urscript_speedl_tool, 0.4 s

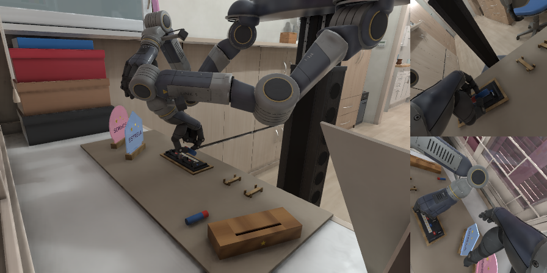R -178 117 762, 0 100 0, -33 0 -94, 96, tips 15 -12 123, 21 106 124, 4 106 125, -13 107 122, -28 104 102. L -43 277 663, 0 100 0, -76 0 -65, 3, tips 18 -33 106, 19 -57 109, 6 -45 63, -10 -43 56, -22 -41 51. Base. Camera 328, 0 32 95, 100 -2 0

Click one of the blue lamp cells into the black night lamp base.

speedl(in_tool([0.000, 0.000, 0.000, 0.00, 0.00, 0.00]), a=5) # right
rq_move(0) # right
set_thumb([0.000, 0.000, 0.000]) # right
set_index([0.000, 0.000, 0.000]) # right
set_middle([0.000, 0.000, 0.000]) # right
set_ring([0.000, 0.000, 0.000]) # right
set_little([0.000, 0.000, 0.000]) # right
speedl(in_tool([-0.004, 0.001, 0.025, 0.00, 0.00, 0.00]), a=5) # left
rq_move(255) # left
set_thumb([0.000, 0.000, 0.000]) # left
set_index([0.000, 0.000, 0.000]) # left
set_middle([0.000, 0.000, 0.000]) # left
set_ring([0.000, 0.000, 0.000]) # left
set_little([0.000, 0.000, 0.000]) # left
set_base([0.000, 0.000, 0.000])
